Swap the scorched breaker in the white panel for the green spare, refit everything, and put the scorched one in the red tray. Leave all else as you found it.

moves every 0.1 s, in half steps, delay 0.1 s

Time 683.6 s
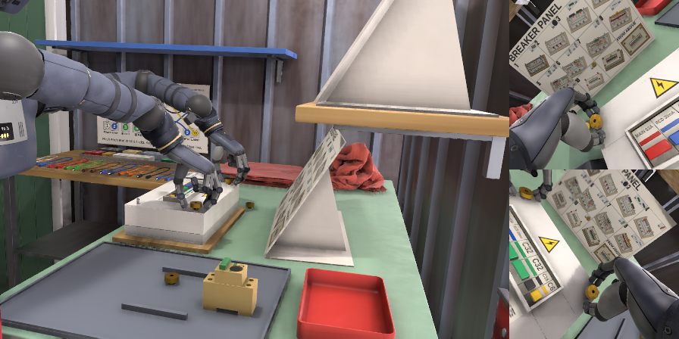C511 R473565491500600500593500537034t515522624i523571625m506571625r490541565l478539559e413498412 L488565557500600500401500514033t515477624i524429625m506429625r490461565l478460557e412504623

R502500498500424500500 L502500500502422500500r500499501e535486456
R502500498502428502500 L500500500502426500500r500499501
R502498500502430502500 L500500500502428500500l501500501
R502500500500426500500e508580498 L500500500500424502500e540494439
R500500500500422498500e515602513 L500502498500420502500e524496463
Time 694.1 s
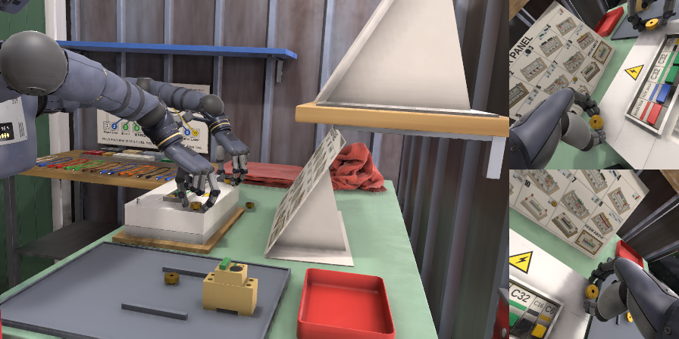C511 R473566491500600499600500490033t515523624i524571625m506571625r490541563l478540555e417496421 L488566557500600500418499557034t516478625i524429626m506428626r490460562l479461557e410508625

R500498498502424500500 L498500500500424500500r500500502l500500502
R502500498502422500500m501501500r500500502 L500500500500420500500t499500500r500500502
R502502498500420500500l501500502 L502500500500418500500r500500502e528484466
R502500498500424500500 L502500500500420500500r500500502
R502498500502428500500 L502500500502426500500
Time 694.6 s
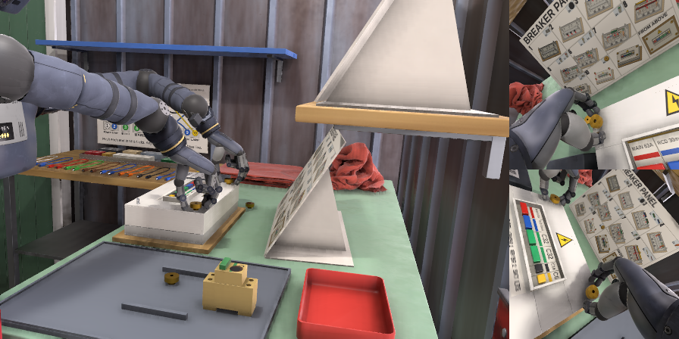C511 R473566491500600499581500558034t515522625i524571625m507571625r490541566l479540558e412499410 L488566557500600499401500489034t515478625i524429626m506428626r490460565l478461559e415503619

R502498500502430500500l500500501 L500500500502428500500
R502502500500426500500e508568496 L500500500502426502500e537490446
R502502500498422500500e514594507 L500500500500422502500
R500502498500418500500e522596529 L500500498500418502500
R500502496500410500500 L500502498502410502500
